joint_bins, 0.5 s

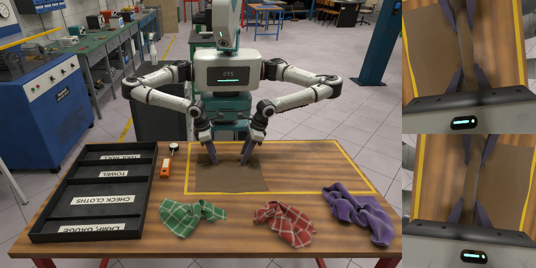R joints 93 40 -103 115 -89 63 -16, 404 -71 840, 3 29 -96, 100 0 4, 34. L joints 92 38 -101 114 -90 63 -14, 403 58 838, 3 -29 -96, -100 0 -3, 34. Torso joints 309. Base. Camera 1299 -106 1535, -85 -2 -53, -1 100 -2

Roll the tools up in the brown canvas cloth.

126 117 135 93 176 149 98 48 125 119 137 93 175 149 98 48 130 128 128 128
